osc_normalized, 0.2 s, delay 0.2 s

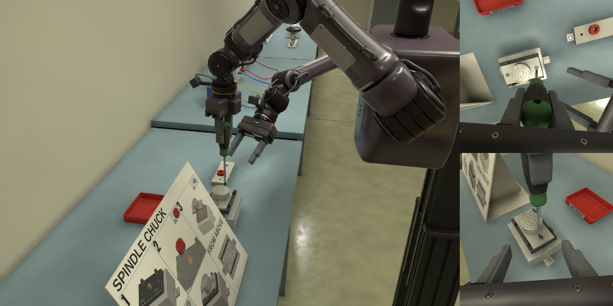R 443 -99 165, 37 70 -61, 88 -47 0, 70. L 483 -43 249, 0 0 -100, -34 -94 -1, 31. Base. Camera 240 1005 741, 19 -87 -45, -98 -21 0

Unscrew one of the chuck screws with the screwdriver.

[0.000, 0.000, 0.000, 0.000, 0.000, 0.000, -0.27, 0.003, -0.006, 0.000, -0.003, 0.014, -0.703, 1.00, 0.000, 0.000, 0.000]
